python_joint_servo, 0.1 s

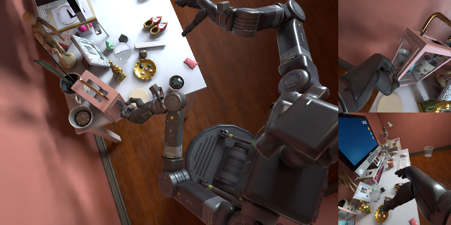R joints 44 67 -8 139 -139 90 -64, 492 -317 282, 69 42 -59, 55 -83 4, 96, tips 15 -12 123, 21 106 124, 4 106 125, -13 107 122, -28 104 102. L joints 51 -1 -60 92 -32 -109 144, 586 11 81, 84 -13 -53, -15 -99 0, 0, tips 17 -35 107, 19 -53 108, 6 -43 74, -10 -40 66, -22 -39 60. Torso joints 181. Camera 331 148 1005, 9 -20 -98, -91 -42 0
right.servo_j([0.768, 1.161, -0.137, 2.418, -2.427, 1.565, -1.114])
right.gripper.move(0.096)
right.move_thumb(0.015, -0.012, 0.123)
right.move_index(0.021, 0.106, 0.124)
right.move_middle(0.004, 0.106, 0.125)
right.move_ring(-0.013, 0.107, 0.122)
right.move_little(-0.028, 0.104, 0.102)
left.servo_j([0.893, -0.024, -1.043, 1.609, -0.564, -1.903, 2.505])
left.gripper.move(0.000)
left.move_thumb(0.017, -0.035, 0.107)
left.move_index(0.019, -0.053, 0.108)
left.move_middle(0.006, -0.043, 0.074)
left.move_ring(-0.010, -0.040, 0.066)
left.move_little(-0.022, -0.039, 0.060)
torso.move(0.181)

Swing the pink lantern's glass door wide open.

right.servo_j([0.769, 1.161, -0.137, 2.418, -2.427, 1.566, -1.114])
left.servo_j([0.884, 0.002, -1.046, 1.650, -0.550, -1.884, 2.486])
left.move_thumb(0.017, -0.036, 0.105)
left.move_index(0.019, -0.051, 0.106)
left.move_middle(0.006, -0.043, 0.072)
left.move_ring(-0.010, -0.040, 0.064)
left.move_little(-0.021, -0.039, 0.058)
